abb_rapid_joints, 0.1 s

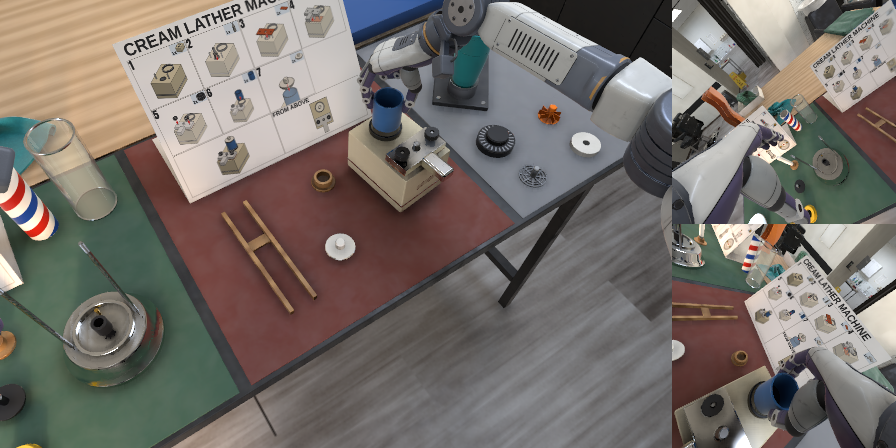R joints 89 42 -93 49 114 -57 -39, 728 -348 165, 0 0 -100, 79 61 0, 44, tips 14 17 124, 24 76 125, 6 75 125, -10 43 56, -22 41 51. L joints 96 47 -57 101 71 -102 46, 564 233 408, 0 0 -100, -100 0 0, 96, tips 15 12 123, 21 -106 124, 4 -106 125, -13 -107 122, -28 -104 102. Torso joints 682. Camera 227 82 794, 45 -29 -84, -54 -84 0
T_ROB_R: MoveAbsJ [89.3,42.3,-92.8,48.5,114.1,-56.6,-39.0], vmax, fine, tool0;
T_ROB_R: g_MoveTo 43.6;
T_ROB_R: Set_thumb [13.8,17.0,124.3];
T_ROB_R: Set_index [24.1,75.7,125.5];
T_ROB_R: Set_middle [5.8,75.3,125.4];
T_ROB_R: Set_ring [-10.1,43.1,55.9];
T_ROB_R: Set_little [-21.8,41.4,51.3];
T_ROB_L: MoveAbsJ [95.7,46.8,-56.9,101.2,70.9,-102.5,46.2], vmax, fine, tool0;
T_ROB_L: g_MoveTo 96.0;
T_ROB_L: Set_thumb [15.0,12.0,123.1];
T_ROB_L: Set_index [21.1,-105.6,124.2];
T_ROB_L: Set_middle [4.0,-106.2,125.3];
T_ROB_L: Set_ring [-12.6,-106.9,121.5];
T_ROB_L: Set_little [-28.2,-104.4,102.2];
Set_torso [681.9];

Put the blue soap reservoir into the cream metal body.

T_ROB_R: MoveAbsJ [88.8,42.3,-92.7,48.6,113.8,-56.1,-39.1], vmax, fine, tool0;
T_ROB_R: g_MoveTo 28.6;
T_ROB_R: Set_thumb [18.8,53.0,113.3];
T_ROB_R: Set_index [21.9,56.4,121.2];
T_ROB_R: Set_middle [5.6,58.0,120.1];
T_ROB_R: Set_ring [-10.3,43.5,55.6];
T_ROB_R: Set_little [-21.0,40.6,52.0];
